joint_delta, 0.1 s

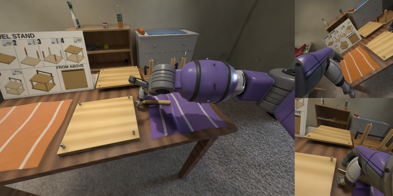R joints 122 42 -88 113 -134 70 -80, 601 -57 21, 10 36 -93, 97 -24 2, 44, tips 15 17 124, 21 76 125, 4 76 125, -13 87 122. L joints 22 87 80 113 99 -115 22, 343 422 292, 0 0 -100, -100 0 0, 96, tips 15 12 123, 21 -106 124, 4 -106 125, -13 -107 122. Torso joints 210. Base. Head -12 40. Camera 226 -17 349, 75 -16 -64, -21 -98 0

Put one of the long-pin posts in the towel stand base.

R509495498495519516488501t500500500i500500500m500500500r499494501
